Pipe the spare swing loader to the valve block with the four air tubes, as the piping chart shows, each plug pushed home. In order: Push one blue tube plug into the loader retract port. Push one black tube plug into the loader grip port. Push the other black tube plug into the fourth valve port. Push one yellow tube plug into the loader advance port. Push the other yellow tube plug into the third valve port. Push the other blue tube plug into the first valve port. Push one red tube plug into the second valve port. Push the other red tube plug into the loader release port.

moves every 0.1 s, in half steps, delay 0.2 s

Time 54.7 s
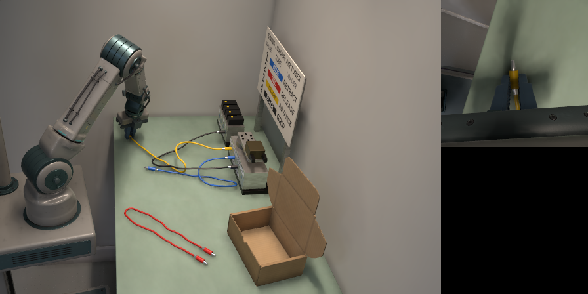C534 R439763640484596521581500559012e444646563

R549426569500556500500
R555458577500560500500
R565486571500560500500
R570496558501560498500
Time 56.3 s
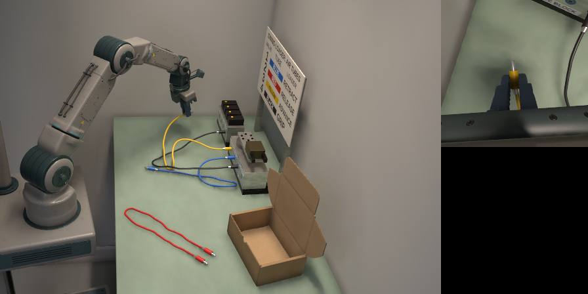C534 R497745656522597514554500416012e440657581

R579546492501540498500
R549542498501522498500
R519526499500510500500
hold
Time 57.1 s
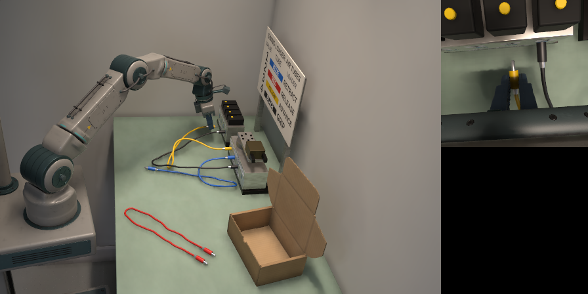C534 R517755654526597505520499402012e448671588

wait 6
R510500503501500496500
R518500503504500495500
R522502504
R522500502
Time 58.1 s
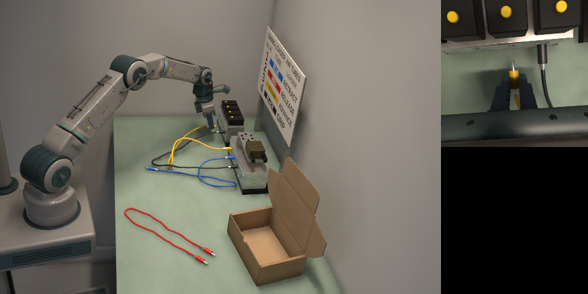C534 R519755655527596506520500402012e448672588

R520500504
R518500503
R518500503
R520500504
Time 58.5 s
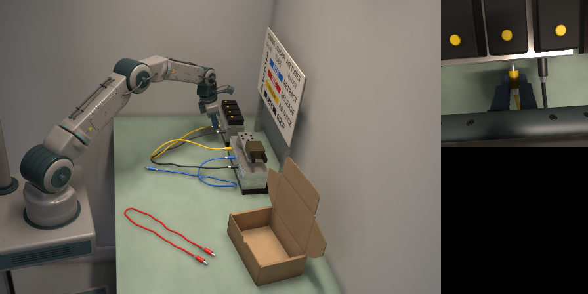C534 R523755655528596506520500402012e450675589

R522500504
R519502506501500498500
R521502506
R523502507
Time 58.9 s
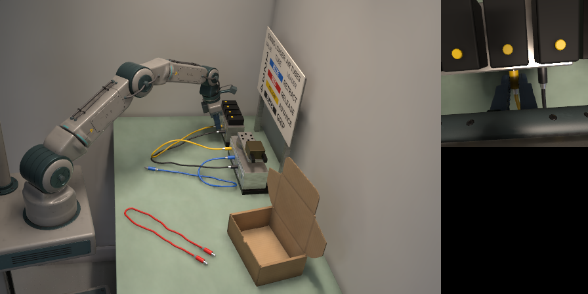C534 R525755656527596505520500402012e452678589

R520502504
R516502503
R506502502
R494502498
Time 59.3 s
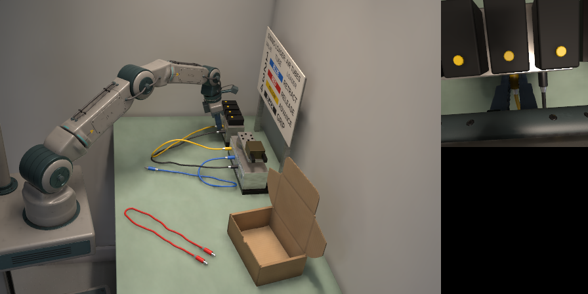C534 R526755656527596505520500402012e453680589

hold
R494500498
R494500498
hold
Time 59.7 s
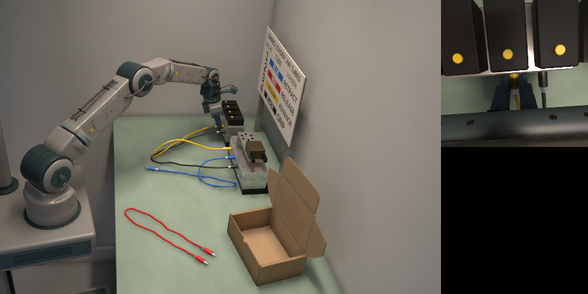C534 R526755656528596507520501402012e452677589

R494500498498502501516
hold
R494500498499500502500
R498500499
R498496499
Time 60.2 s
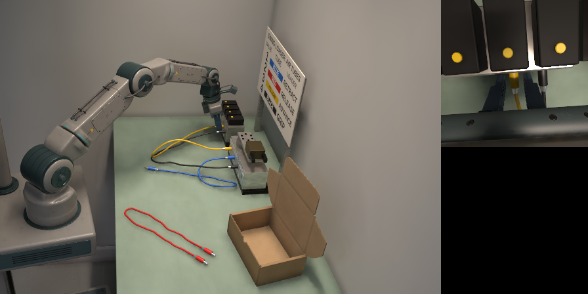C534 R525755656528596505520500402028e452677589

R495472494501496498500
R487446486503490497500
R470440468503472497500
R455452453501454496500
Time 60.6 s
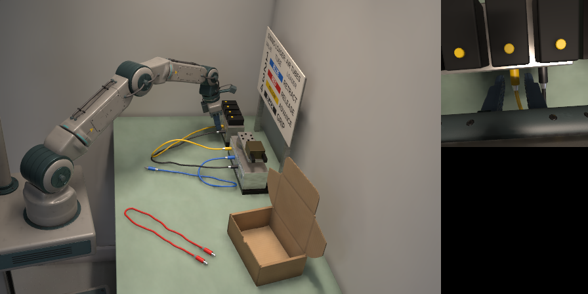C534 R524752655528596507522500402028e450672587

R451472448501444496500
R453484449501442496500
R456496452501440498500
R459500455501440498500
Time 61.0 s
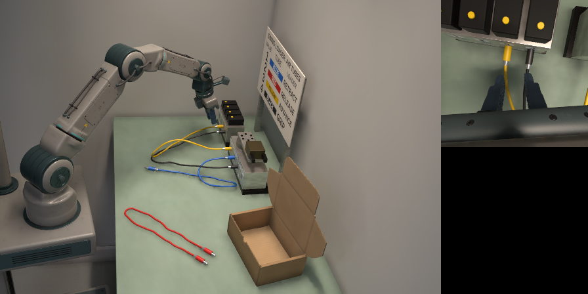C534 R515744646527595518552501414028e446654573

R461502457502442499500
R462500458502442499500
R462500460502442499500
R464500460504442499500
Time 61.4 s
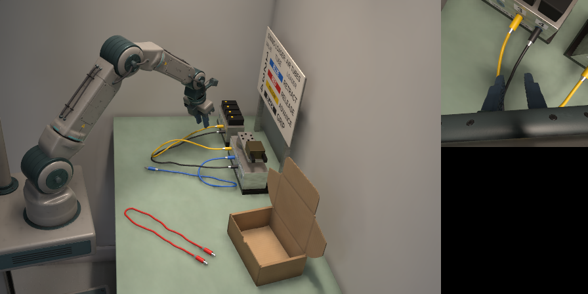C534 R507744637519594529582500443028e448645559

R464502460504442499500
R466502461504440499500
R464502460504440501500
R464502460504440501500
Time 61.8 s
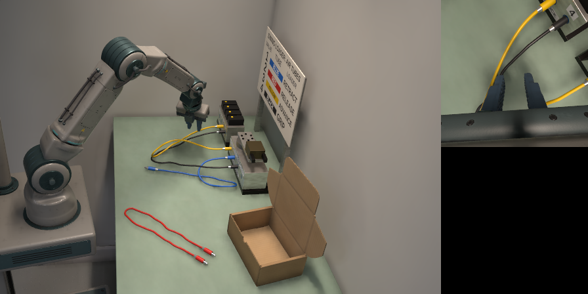C534 R499744629507593537598500481028e452643545

R462500460504442501500
R462500460504442501500
R462502458504442501500
R463502456503440503500
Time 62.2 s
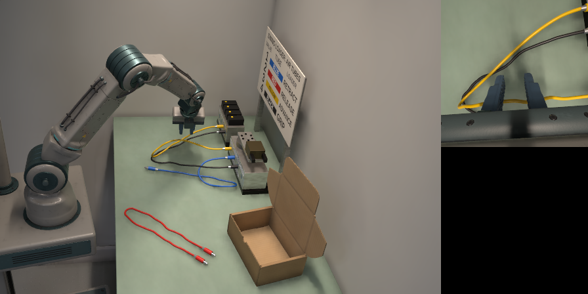C534 R491744621491592539597500523028e458644534

R461502455503440503500
R461502455503442503500
R460502453503442503500
R459502448503442503500
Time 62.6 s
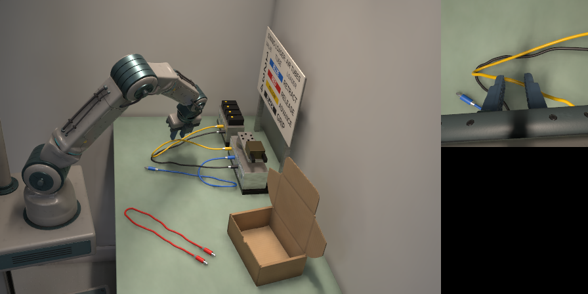C534 R484744612474590534579500561028e462646525

R458506446503440505500
R456510443501440504500
R455524441501442504500e512510487
R457536441501444504500e515514492
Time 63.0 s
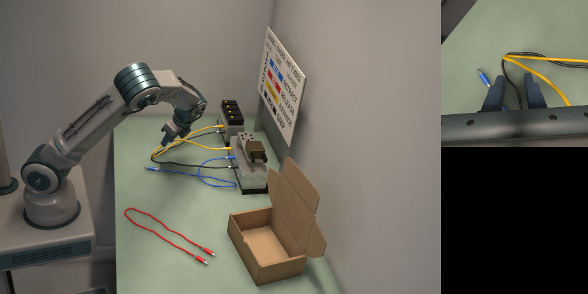C534 R475745601460589522548499588028e465648520

R471544458501458502500e521522498
R485542479499474502500
R493528494499488502500
hold
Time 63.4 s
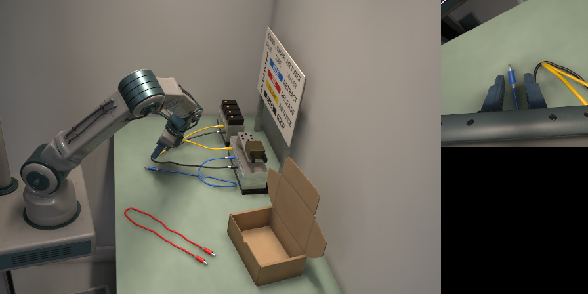C534 R468752591453588508515499599028e469652519

hold
hold
R500512500
R500526500498498499500
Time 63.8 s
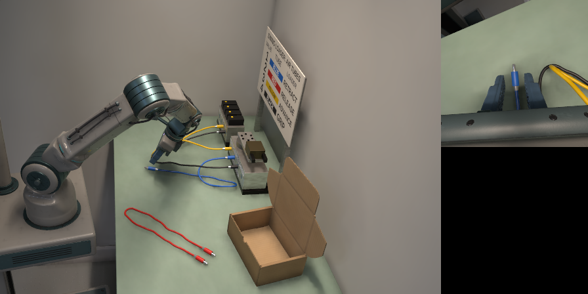C534 R467755591452588506512500599028e470653519

R500540500
R500546500498498499500
R498540499501498498500
R498526499
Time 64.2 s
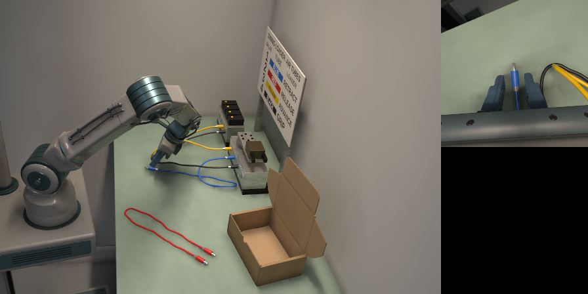C534 R468761591452588505511501599028e473657522

R500512500
R501504498500500500472
hold
hold
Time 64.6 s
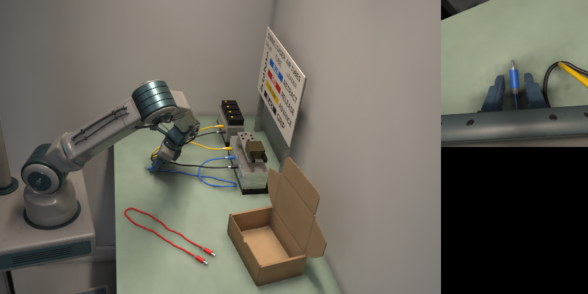C534 R467765591453588505510500600028e475659522

hold
hold
hold
R493470504500502500500
R481438509500506500500
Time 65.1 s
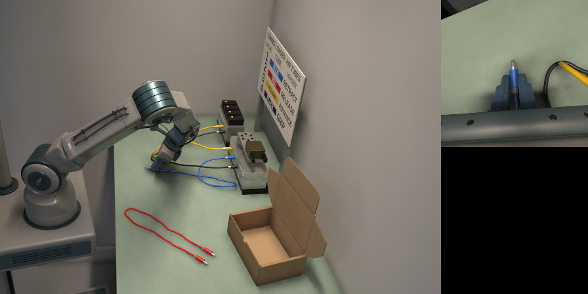C534 R467765591453588505510500600011e475659522

R459412519500520500500
R437408529500534500500
R415426540500544500500
R398454549499550502500
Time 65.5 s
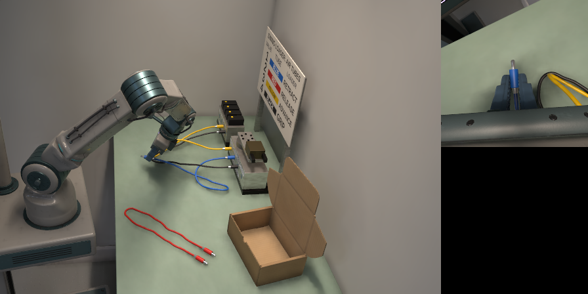C534 R460750594454588511523500597011e464647520

R397480559501556502500
R408492571502558501500
R428498583500558500500
R449500595500558500500
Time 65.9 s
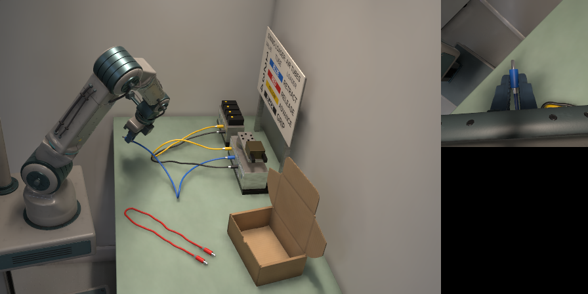C534 R440744606461588527558500582011e449636524

R470502602502560501500
R487500602502560501500
R497500601501558498500
R504500601501558498500
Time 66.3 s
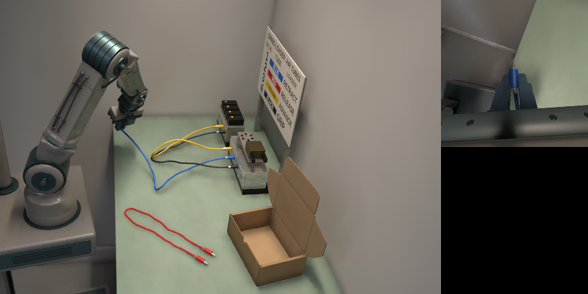C534 R432744625475588540586501551011e440634537

R517500597501558498500
R534500591501560498500
R553500580501560498500
R570500568501560498500
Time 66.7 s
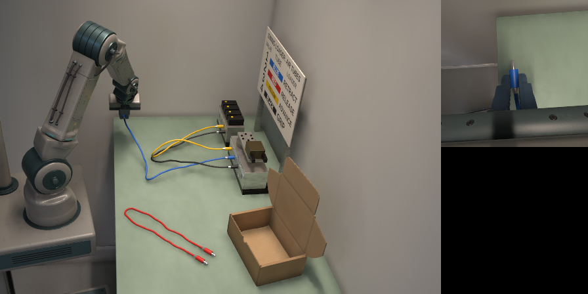C534 R435745645494588546599501512011e429634553

R585500550501558498500
R595500538501558498500
R601500532501558498500
R604500531499560498500
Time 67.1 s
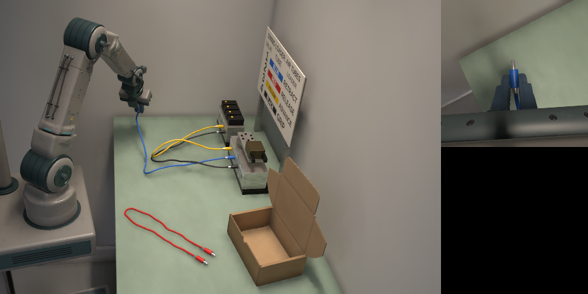C534 R451744656513588545596501471011e421638565

R606500529499560498500
R609500528499558498500
R612500529499558498500
R616502530499558498500
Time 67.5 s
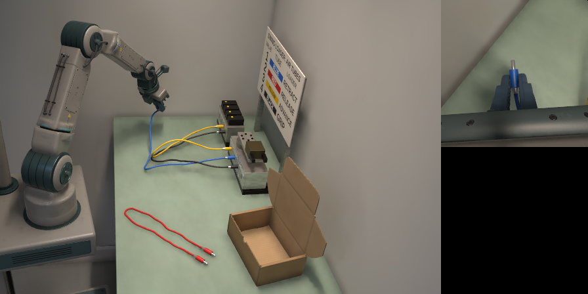C534 R472744663530588536576500435011e416645578

R620504533501558498500
R622508532501556498500
R622522532501552498500
R612540529501544498500
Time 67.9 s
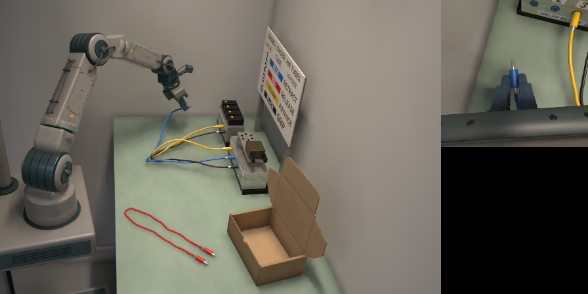C534 R496745669542589520543500410011e420661593

R580548519501530498500
R547542510501516498500
R518522503502508499500
hold
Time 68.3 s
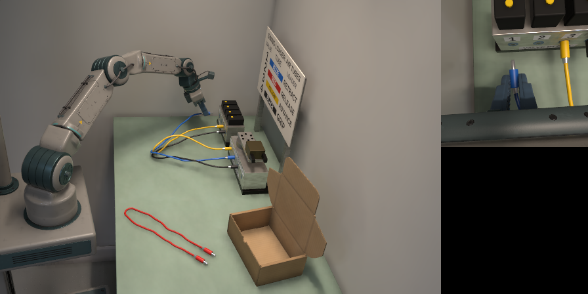C534 R513753673546588509521499402011e431682602

hold
hold
hold
R508502502499500502500
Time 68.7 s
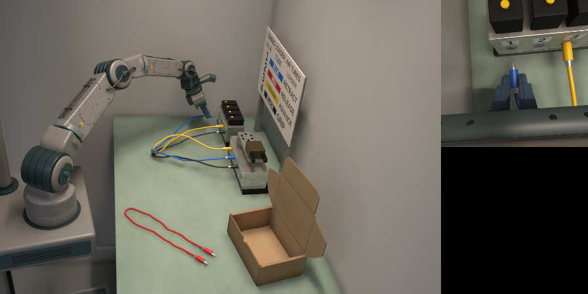C534 R514754674546588509519500402011e432683602

R516504503
R524504505499498502500
R522502504
R520500504
R518500503
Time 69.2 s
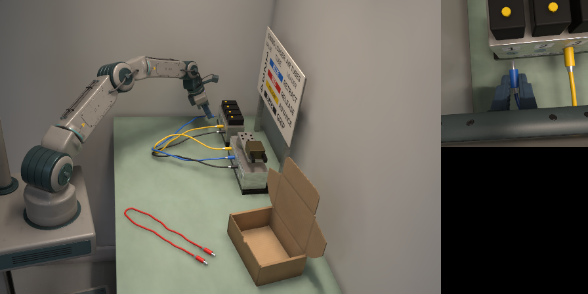C534 R517755674545589509520500402011e436687602

R518500503
R519500506
R523502507
R521502506501500498500
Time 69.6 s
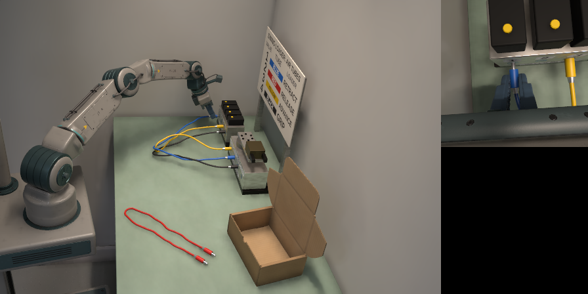C534 R520755675545589509520500402011e440690602

R523502507
R523502507
R520502504
R517502505
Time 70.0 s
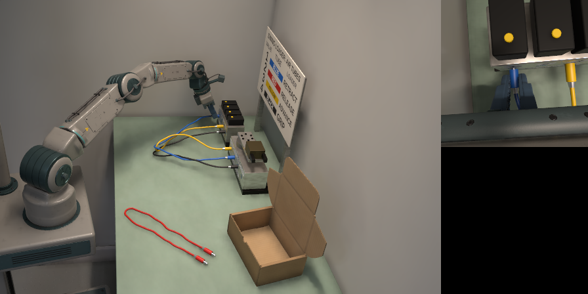C534 R522755675544589508519499402011e443694602

R508502502
R498502501
R496502499
R496502499
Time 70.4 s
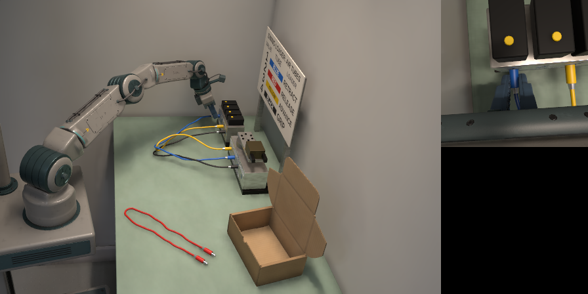C534 R522755675544589508520499402011e441692602

R498500499
hold
R498500499
hold
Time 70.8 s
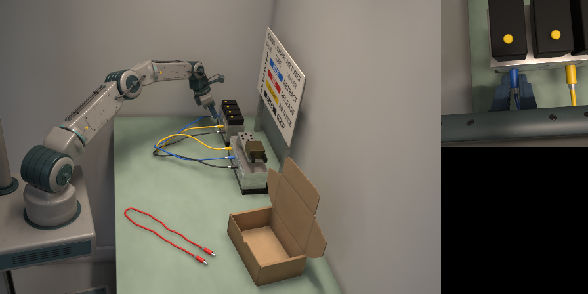C534 R522755675546589509520500402011e441691602

R496500501
R496500501499500502517
hold
hold
R500500500
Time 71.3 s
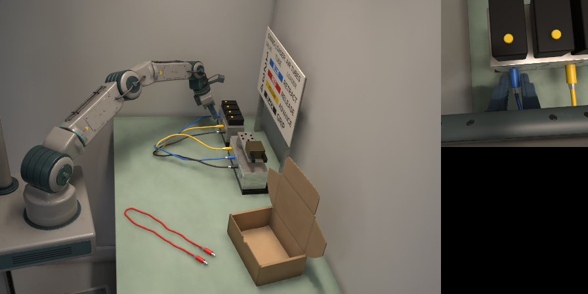C534 R521755675545589509520500402028e441691602

R500484494
R498456487
R493434460501502498500
R490438420500508500500
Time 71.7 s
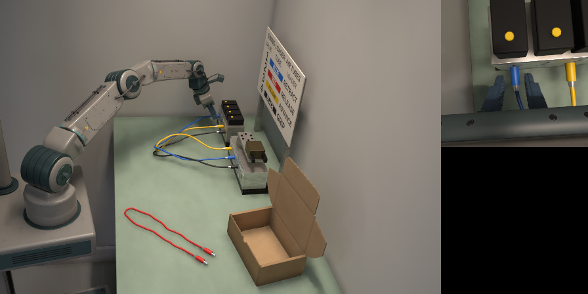C534 R521752674545589509520500402028e440688601

R492458385499512502500
R499480370499512504500
R502496365499514504500
R502500365498516506500
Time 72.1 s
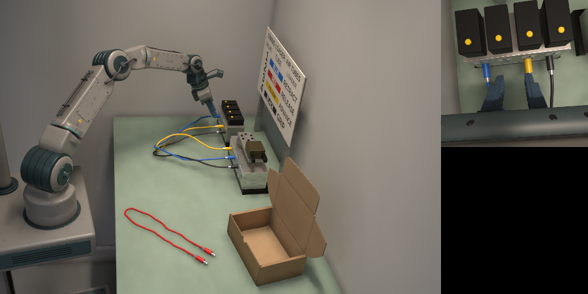C534 R519742654545589506514500401028e431666593

R500500365498518506500
R502502365498518506500
R502502365498518506500
R502500367498520506500
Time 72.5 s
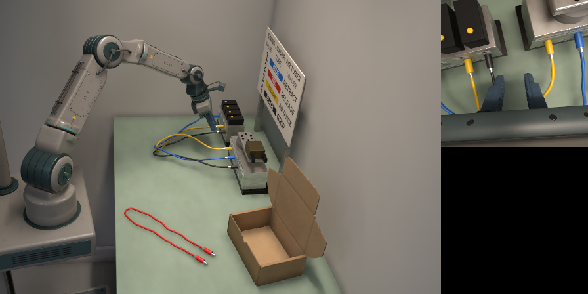C534 R520743627542591501503500400028e429652582

R502500367498520506500
R502502367501520504500
R500502365501520504500
R500500365500522506500
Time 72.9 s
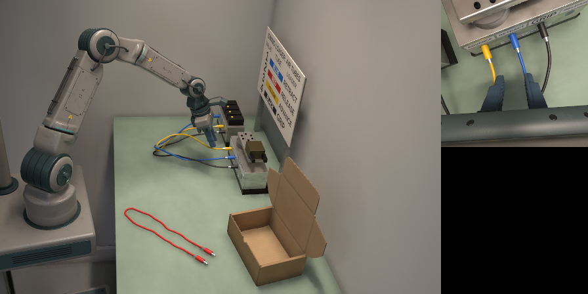C534 R520743600539592496489500401028e428644571

R502500367500522506500
R502500367500522506500
R500500366500520506500
R500502366501520504500
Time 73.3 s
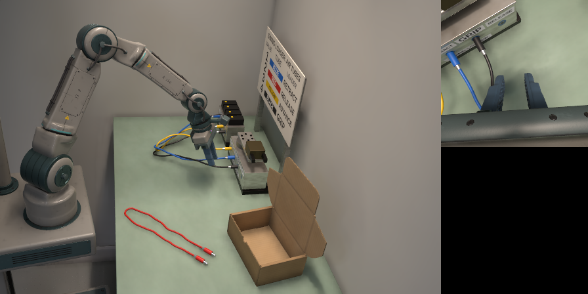C534 R520743572534594491474500403028e430638561

R502502367501520504500
R502500367501520504500
R500500366501518504500
R499500368503516505500
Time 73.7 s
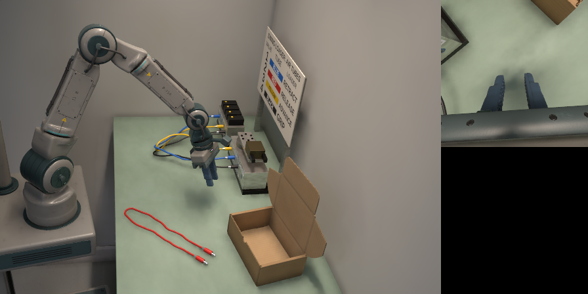C534 R520744545529595487461500408028e433635550

R499502368503516505500
R502502367501516504500
R501512369501514504500
R501528375501512502500
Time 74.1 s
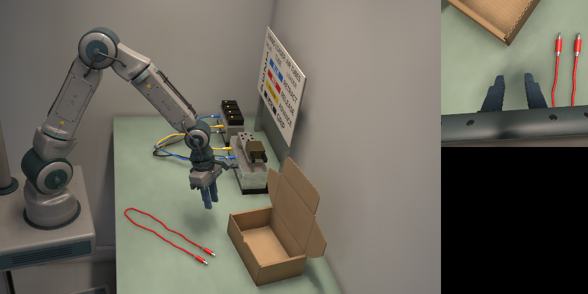C534 R520744518525596486451500413028e438633540

R502544402499510502500
R501550446500506500500
R499538483500504500500
R499518498
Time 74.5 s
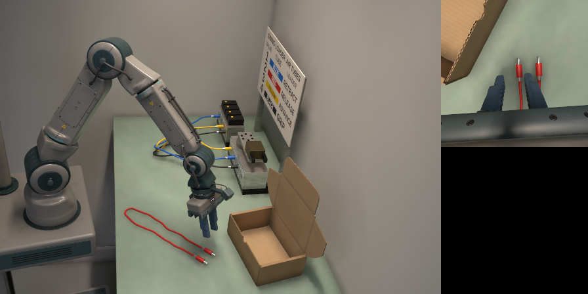C534 R520752498522596485445500417028e447636532

R500504500
hold
R500500500
R500508500
R498522499
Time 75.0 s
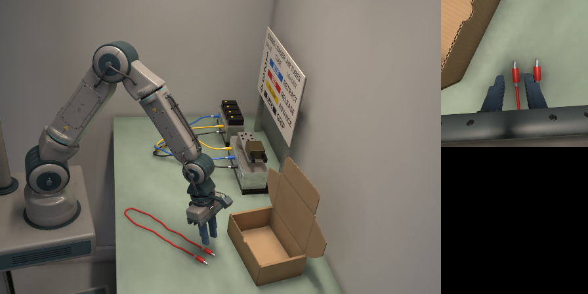C534 R520754498522596485444500417028e449637532

R498540499
R498552501500498500500
R498552501
R498540499
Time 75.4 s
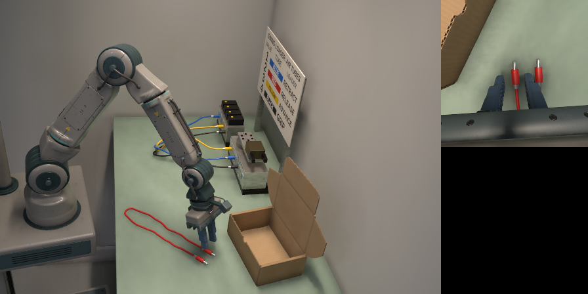C534 R520761498522596485444500417028e453640532

R498524499
R500510500
R500504500500500500472
hold
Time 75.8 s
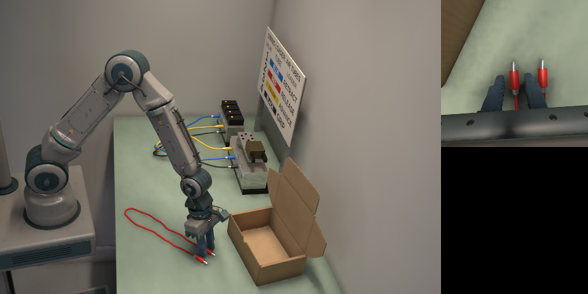C534 R520766498523596485445500417028e456642531

hold
hold
hold
hold
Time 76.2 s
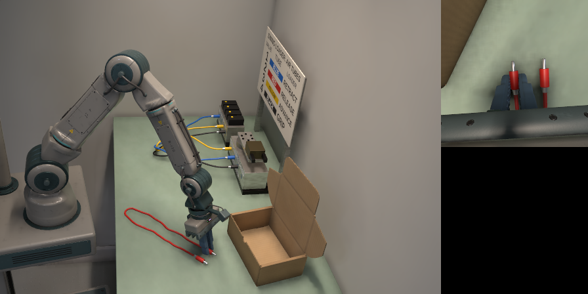C534 R520766498523596485445500417011e456642531

R497474503499500502500
R496442513
R496410541500496500500
R493404565500492500500
R492420591500488500500e426470539
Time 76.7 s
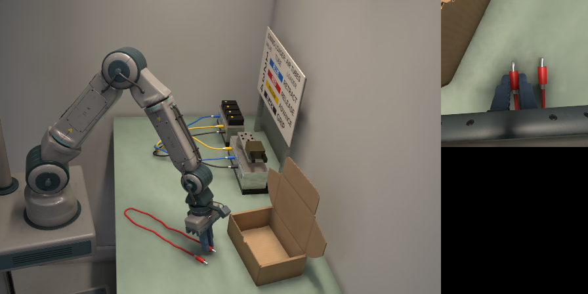C534 R519759500522596485445500417011e449638534

R490446612500486500500
R489470628499486502500
R489480630500486500500
R489486630500484500500
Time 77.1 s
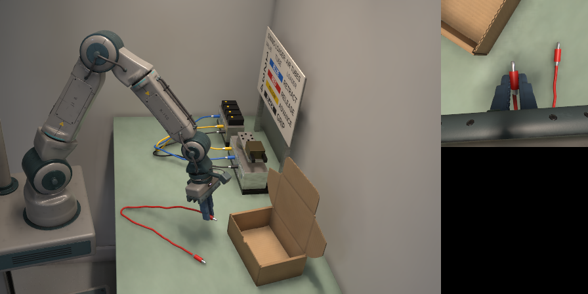C534 R518744519524596487452500412011e435633541

R487488630502482501500
R488488632502480501500
R488488632500480500500
R488488632500480500500
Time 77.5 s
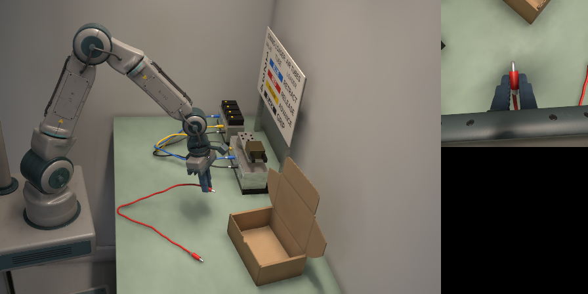C534 R515741546525596490463500407011e430633548

R488488632502480501500
R488488632502480501500
R487488630500480500500
R486488631500480500500
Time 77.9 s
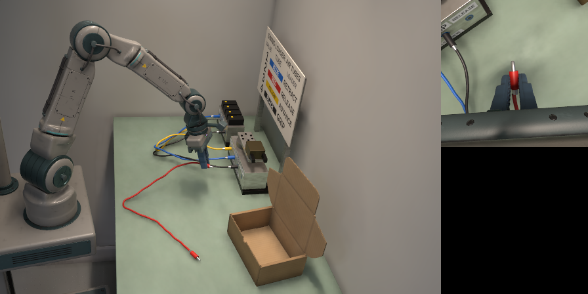C534 R513739573526596493476500403011e427635556

R486486631500480500500
R489486630502480501500
R489490630502480501500e501532554
R493496631502482501500
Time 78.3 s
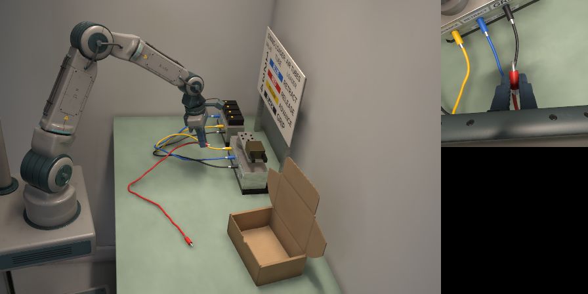C534 R510736600527596497490499400011e427639566

R495504632500482500500
R499514631500482500500
R504522628500484500500
R509532626502484499500
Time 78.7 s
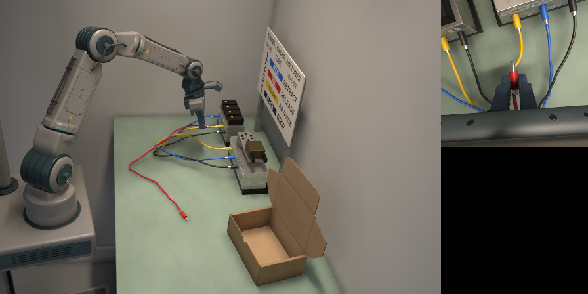C534 R509736627526596500503499400011e429649578

R514542623502486499500
R522558611502486501500
R529572592500488500500
R531570557
